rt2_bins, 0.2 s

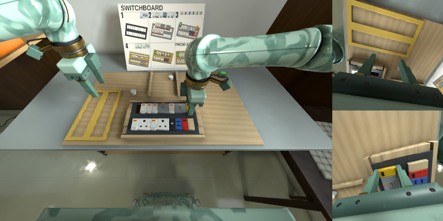R 480 -91 850, 0 0 -100, -100 1 0, 44. L 511 241 928, 1 0 -100, 100 1 1, 60. Base. Head 0 54. Camera 215 0 1198, 58 0 -81, 0 -100 0

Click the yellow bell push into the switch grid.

0 129 128 131 128 128 128 174 128 128 128 128 128 128 116 128 128 128 128 128
